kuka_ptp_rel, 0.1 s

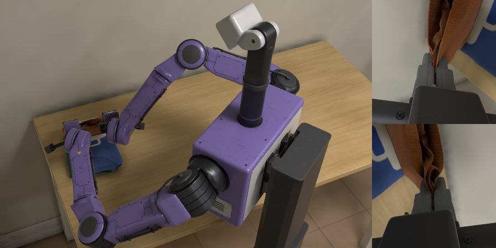R joints 109 -13 43 79 -81 -94 71, 595 -23 148, 69 -48 -54, 44 -31 84, 8. L joints 48 36 123 90 -123 -44 -65, 671 87 148, 69 -48 -54, -44 30 -84, 7. Torso joints 788. Base. Camera -351 963 1466, 38 -60 -70, -83 -55 3

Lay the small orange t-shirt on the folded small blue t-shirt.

R: PTP_REL {A1 -1.60, A2 -0.48, A3 0.55, A4 -0.36, A5 -0.43, A6 -2.51, A7 1.80}
R: GRIP(4.2)
L: PTP_REL {A1 -1.77, A2 1.02, A3 0.44, A4 1.06, A5 -1.82, A6 2.11, A7 0.11}
L: GRIP(4.1)
